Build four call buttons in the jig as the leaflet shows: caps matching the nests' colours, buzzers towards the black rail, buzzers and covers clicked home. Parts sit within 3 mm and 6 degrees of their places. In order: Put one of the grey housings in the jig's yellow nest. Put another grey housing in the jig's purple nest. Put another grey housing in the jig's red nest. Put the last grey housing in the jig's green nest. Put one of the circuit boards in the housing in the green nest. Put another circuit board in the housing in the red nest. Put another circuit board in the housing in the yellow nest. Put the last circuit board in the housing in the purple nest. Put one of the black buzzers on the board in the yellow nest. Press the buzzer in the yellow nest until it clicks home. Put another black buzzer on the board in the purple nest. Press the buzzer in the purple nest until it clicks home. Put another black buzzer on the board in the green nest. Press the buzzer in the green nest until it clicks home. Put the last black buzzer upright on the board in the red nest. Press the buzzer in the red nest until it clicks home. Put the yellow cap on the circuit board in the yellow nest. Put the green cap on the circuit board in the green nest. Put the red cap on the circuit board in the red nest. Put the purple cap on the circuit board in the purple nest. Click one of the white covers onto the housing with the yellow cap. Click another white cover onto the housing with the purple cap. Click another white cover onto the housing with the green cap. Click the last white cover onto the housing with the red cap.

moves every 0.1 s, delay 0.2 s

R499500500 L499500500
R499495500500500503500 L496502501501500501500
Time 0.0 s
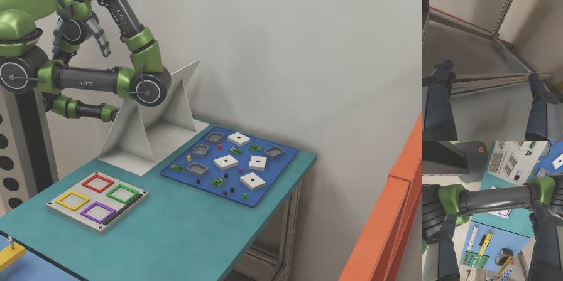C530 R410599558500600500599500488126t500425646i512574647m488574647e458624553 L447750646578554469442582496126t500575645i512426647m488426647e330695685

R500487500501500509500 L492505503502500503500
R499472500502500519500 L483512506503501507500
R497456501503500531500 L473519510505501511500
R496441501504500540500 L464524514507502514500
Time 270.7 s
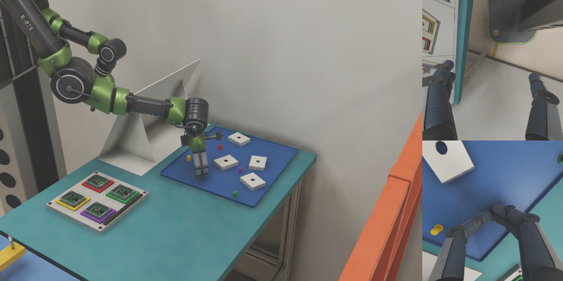C530 R493698552512599492521489403004t500490645i512509645m488512647e409612533 L407683634511599495408512537126t500575645i512426647m488426647e342594659

R468473486500505500500
R451475479500507500500
R440479475500508500500
R432484473500509500500
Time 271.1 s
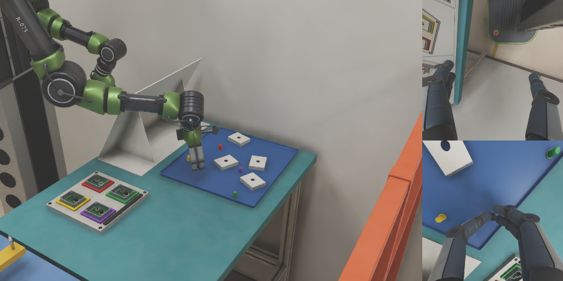C530 R489691550512599491519489403004t500489645i512509645m488511647e401615532 L408683634511599495408512537126t500575645i512426647m488426647e342594659

R429488474500509500500
R428493476500510500500
R428496478500510501500
R428499482500510501500
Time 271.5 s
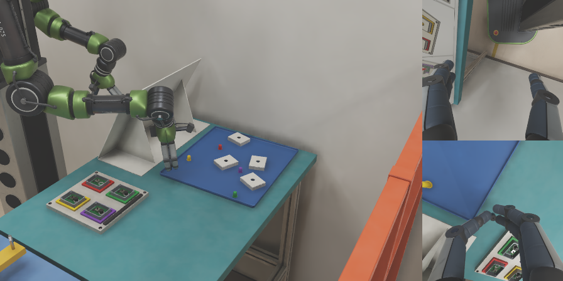C530 R468685542512599491510489401004t500489645i512509645m488511647e377620530 L407683634511599495408512536126t500575645i512426647m488426647e342594659

R430501486500509501500
R434503491499508500500
R440505495499507500500
R448507499499506500500
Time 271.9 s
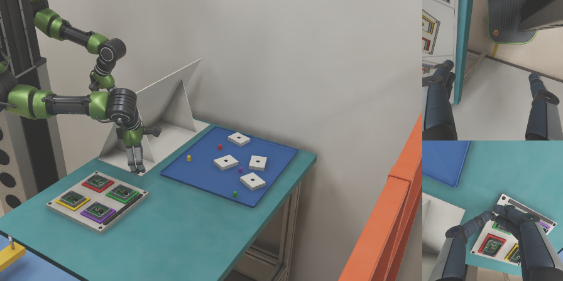C530 R444684536510599490499490401004t500489645i512509645m488511647e353618532 L407683634511599495408512536126t500575645i512426647m488426647e342594659

R456509501500505501500
R465510503500504501500
R473511503500503500500
R482511503
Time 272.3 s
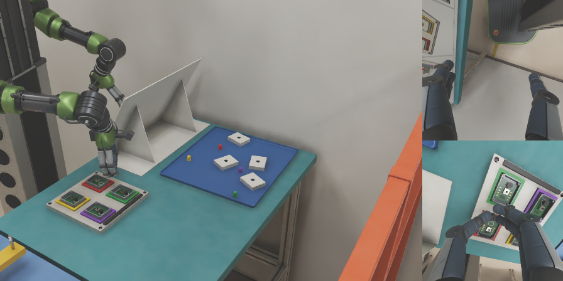C530 R426686535509599488492489401004t500489645i512509645m488511647e335613534 L407683634512599495408512536126t500575645i512426647m488426647e342594659

R490510502500501500500
R496506501
hold
R500501500m500492497
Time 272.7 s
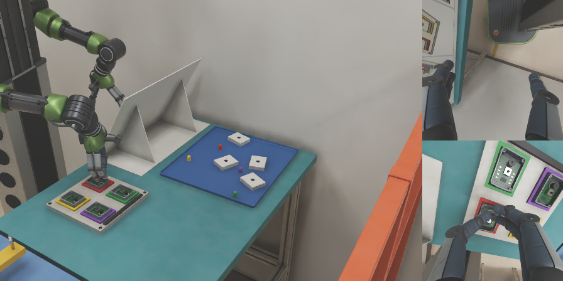C530 R419689536509599488489489401004t500489645i512509645m488511647e329610535 L407683634512599495408512537126t500575645i512426647m488426647e342594659

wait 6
R501500500
hold
hold
R501501501499499501500
R501503502498498502500
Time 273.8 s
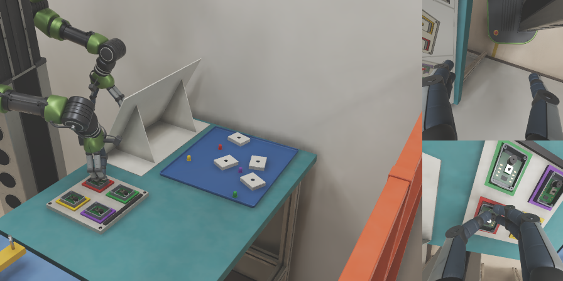C530 R418690537509599488489489401004t500489645i512509645m488511647e329610535 L407683634512599495408512537126t500575645i512426647m488426647e342594659

R500505502
R500507501
R500508500
R501507500
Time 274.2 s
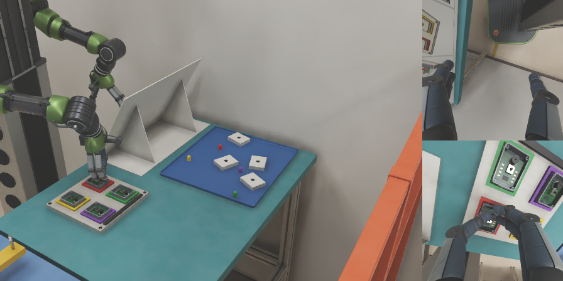C530 R418691537508599487491488401004t500489645i512509645m488511647e330610533 L407683634512599495408512536126t500575645i512426647m488426647e342594659

R500505500
hold
hold
hold
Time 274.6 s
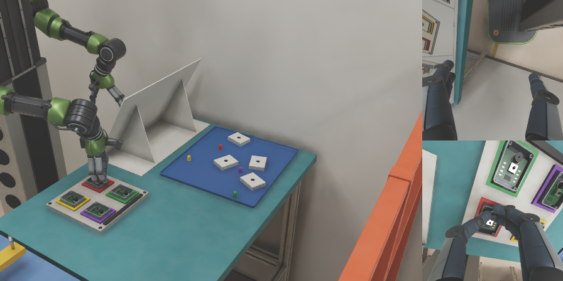C530 R418693537507599487491487401004t500489645i512509645m488511647e331611533 L407683634512599495408512537126t500575645i512426647m488426647e342594659

R501501499500501500500
R501501499500502500500
hold
hold
R501501500500501500500
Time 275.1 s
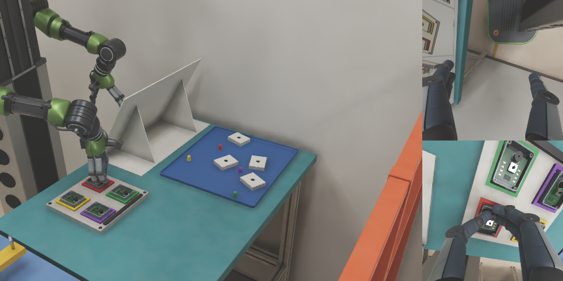C530 R418694537507599487490487401003t500489645i512508645m488511647e331611533 L407683634512599495408512537126t500575645i512426647m488426647e342594659

hold
hold
hold
Rt500502499m500496498
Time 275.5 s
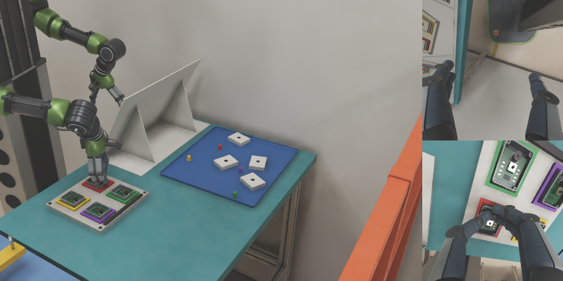C530 R418694537507599486488487401003t500489645i512508644m488511647e331611533 L407683634512599495408512537126t500575645i512426647m488426647e342594659

R500500500t500499500m500499500
Rt500498500i500502500m500502500
Rt500498500i500503500m500503500
Rt500498500
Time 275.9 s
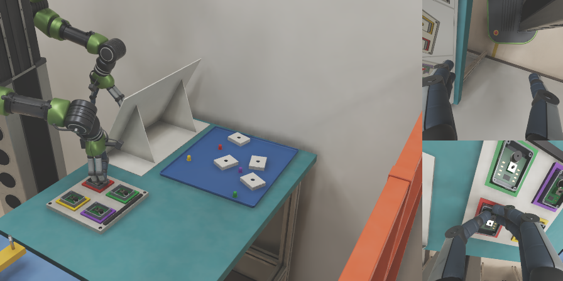C530 R418694537507599486488487402005t500488645i512508644m488512647e331611533 L407683634512599495408512537126t500575645i512426647m488426647e342594659

Ri500501500
R501499500t500498500i500499500
R501497500
R501493500t500498500
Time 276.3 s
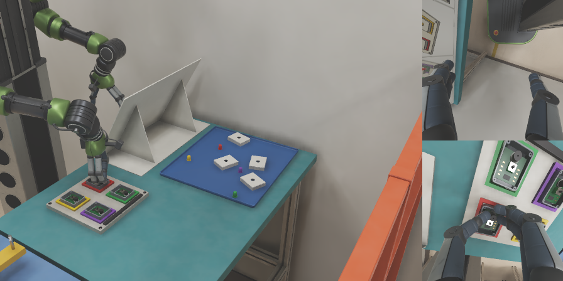C530 R418694537507599486488487401007t500488645i512511644m488513647e331611533 L407683634512599495408512537126t500575645i512426647m488426647e342594659

R500490499m500501500
R500490499t500499501i500502501
R500493499i500503502
Ri500504502
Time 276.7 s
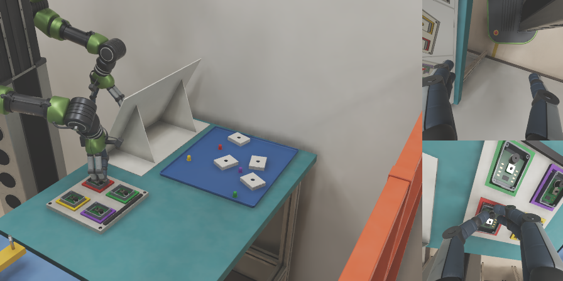C530 R418691537507599486488487401009t500486645i512510644m488514647e330610533 L407683634511599495408512537126t500575645i512426647m488426647e342594659

R500499500
hold
hold
R497500493505500503500i500501500
R494500487510500506500
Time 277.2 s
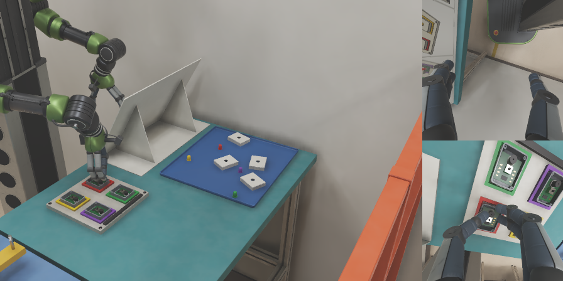C530 R418690537507599486488487401012t500485646i512513646m488515647e330610533 L407683634512599495408512537126t500575645i512426647m488426647e342594659

R494502486512500507500
R496504490510500505500
R498507496506500503500
R499510500
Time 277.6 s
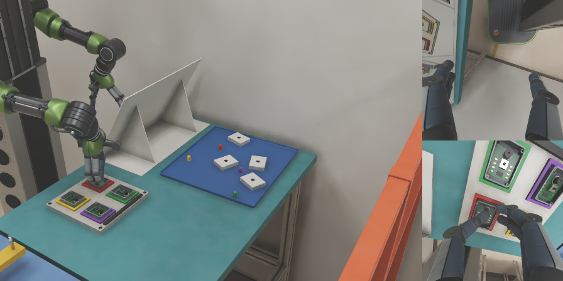C530 R417690534502600496489496401012t500485646i512514646m488515647e333611540 L407683634512599495408512536126t500575645i512426647m488426647e342594659

R499512502
R498513503t500499500
R498512502
R498509500t500495502
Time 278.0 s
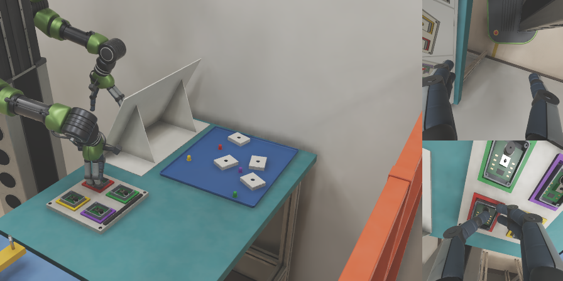C530 R416692534501600500489501401010t500487644i512514646m488515647e336612542 L407683634512599495408512536126t500575645i512426647m488426647e342594659

R498501497
R499494494t500492504
R499493494t500492504
R500494496t500494503
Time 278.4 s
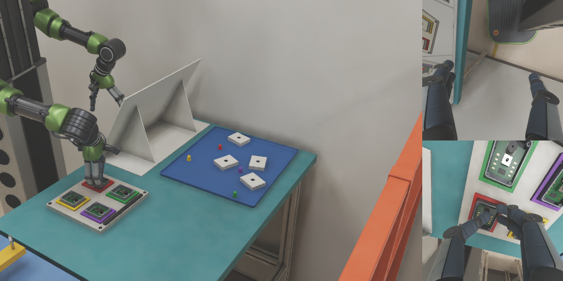C530 R416693534501600500489501401010t500488644i512514646m488515647e336612542 L407683634512599495408512536126t500575645i512426647m488426647e342594659

Rt500500501
Rt500503499
hold
hold
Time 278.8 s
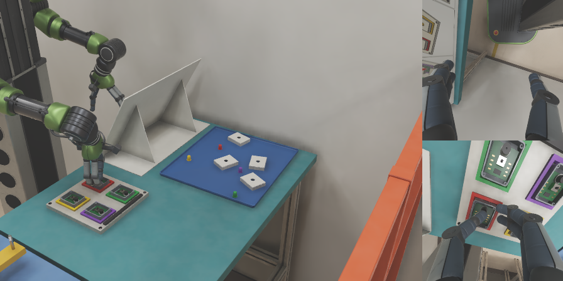C530 R416691532500600500489500401016t500482647i512514646m488515647e336612543 L407683634511599495408512537126t500575645i512426647m488426647e342594659

R506495500t500497499i500504500m500504499
R513491501
R528487503500499500500m500503500
R543487506500497500500
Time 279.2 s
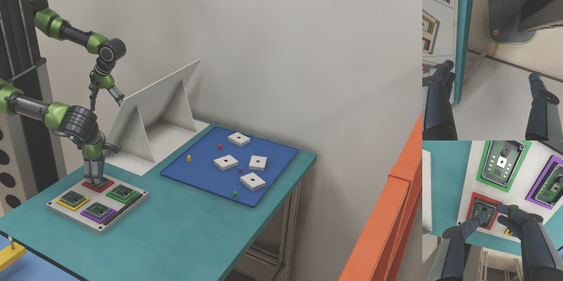C530 R417690533500600500489500401018t500482645i512517646m488517646e337613542 L407683634511599495408512537126t500575645i512426647m488426647e342594659

R559488509500491500500
R568491513500484501500
R572493516499477501500
R571495518499473501500
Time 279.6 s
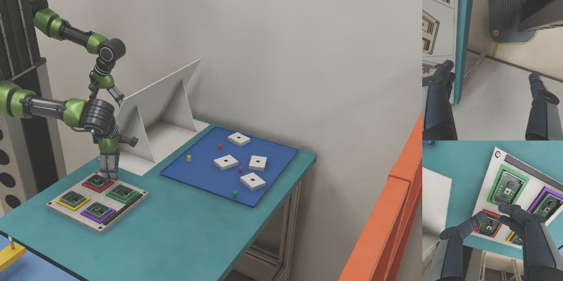C530 R431686534500600500494500400020t500481645i512518646m488518647e345616537 L407683634512599495408512536126t500575645i512426647m488426647e342594659

R568496521499470500500
R564497523499467500500
R561498526499465500500
R557499529498463500500
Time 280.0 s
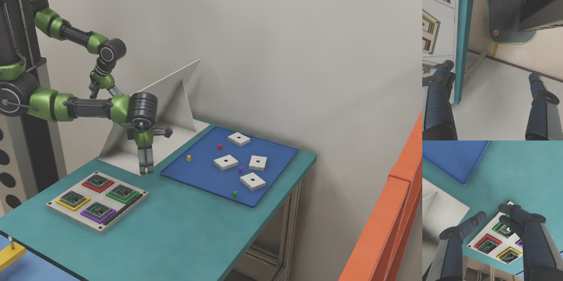C530 R454685540499600498525498403021t500481645i512518646m488518647e370620530 L407683634511599495408512537126t500575645i512426647m488426647e342594659

R552500532499461500500
R547501535498459500500
R539503537499458499500
R532504540498457499500
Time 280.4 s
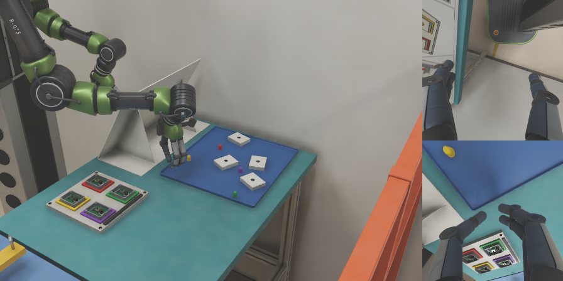C530 R475685551501600496568496426021t500481645i512518646m488518647e402615533 L407683634511599495408512537126t500575645i512426647m488426647e342594659

R521506541499457499500
R513506540499459498500
R504508536499464498500
R498509532499469498500
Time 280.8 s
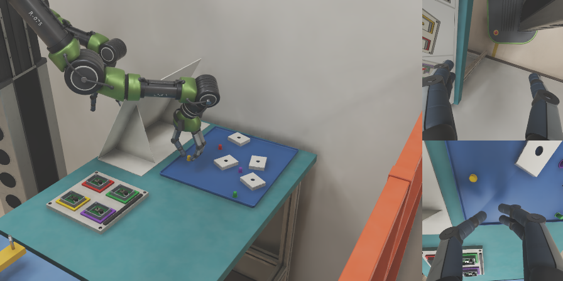C530 R484687562504600495592495462021t500481645i512518646m488518647e416608539 L407683634511599495408512537126t500575645i512426647m488426647e342594659

R494510525499475499500
R493511520500481499500
R494511513500487499500
R495510508
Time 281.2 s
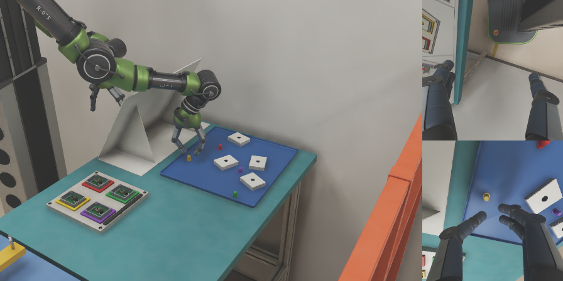C530 R484690573507600496600493496021t500481645i512518646m488518647e421604547 L407683634511599495408512537126t500575645i512426647m488426647e342594659

R497506503500496500500
hold
hold
hold
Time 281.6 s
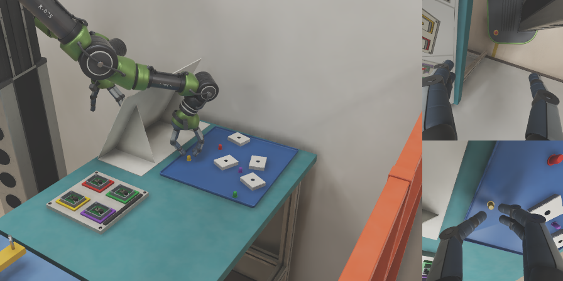C530 R483693575508600496600492505021t500481645i512518646m488518647e422602550 L407683634511599495408512536126t500575645i512426647m488426647e342594659

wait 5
R498499499
hold
hold
hold
R498507499
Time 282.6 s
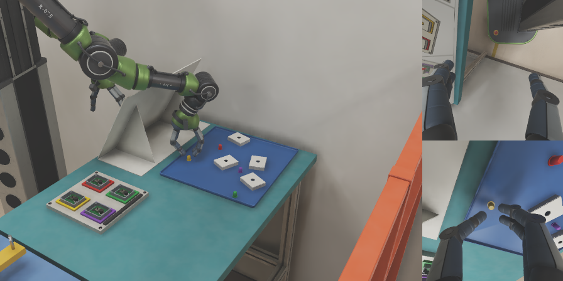C530 R483693575508600496600493505021t500481645i512518646m488518647e422602550 L407683634511599495408512536126t500575645i512426647m488426647e342594659

R498513499
R498515499
R499512499
R499507499
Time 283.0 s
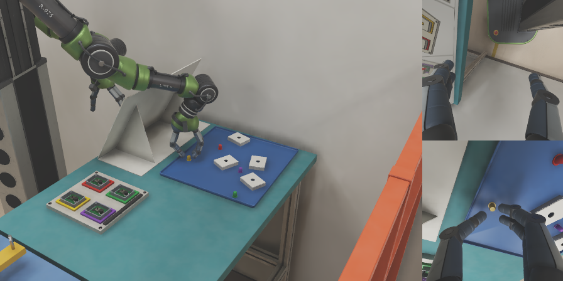C530 R483696575508600496600492505021t500481645i512518646m488518647e423602550 L407683634511599495408512536126t500575645i512426647m488426647e342594659

hold
hold
hold
Rt500504500i500496500m500495500
